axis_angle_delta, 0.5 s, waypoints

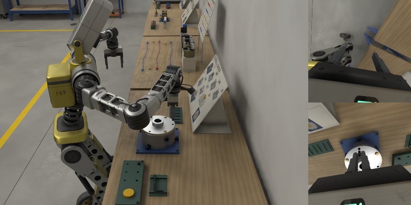R 418 -270 153, 0 0 -100, -30 -96 0, 11. L 234 358 165, 0 0 -100, 100 -7 0, 80. Base. Camera 51 -1472 912, 20 85 -48, 97 -24 -2

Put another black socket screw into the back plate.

right position: 0.0 0.1 -1.9; gripper: 0.0
left position: 0.0 0.0 0.0
base: 0.0 0.0 0.0
